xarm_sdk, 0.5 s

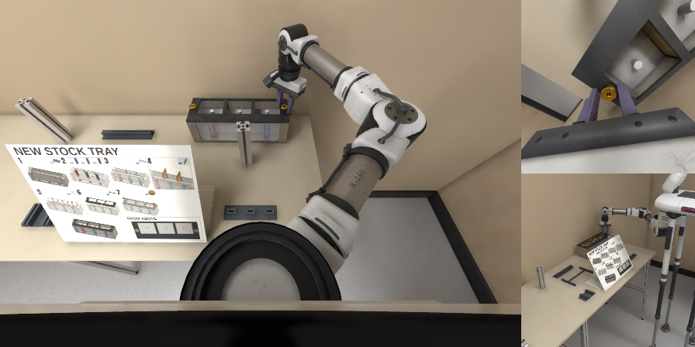R 841 -88 125, 0 0 -100, 63 78 1, 33. Base. Head 0 57. Camera 240 0 610, 54 0 -84, 0 -100 0
arm.set_servo_cartesian([840.7, -87.9, 124.8, 179.7, 0.0, 141.1])
arm.set_gripper_position(252)
base.move(0.0, 0.0, 0.0)
head.move(0.0, 57.3)

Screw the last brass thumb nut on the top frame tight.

arm.set_servo_cartesian([840.7, -88.1, 124.9, 180.0, 0.1, 191.3])
